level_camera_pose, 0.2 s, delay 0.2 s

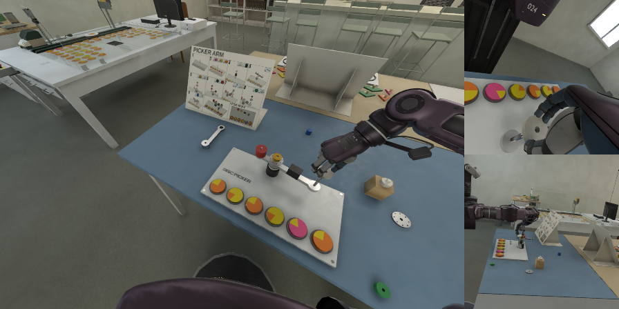R 257 358 233, 0 100 1, -98 1 -20, 31, tips 13 16 104, 20 59 105, 5 60 105, -9 36 47, -18 35 43. Base. Camera 512, 0 78 63, 100 0 0
R564589308500600501402501480031t500500500i500500500m500500500r500500500l500500500 B500500500

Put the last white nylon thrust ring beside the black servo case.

R564591308499600500402499480016t501519496i499491498m500490497l501499501
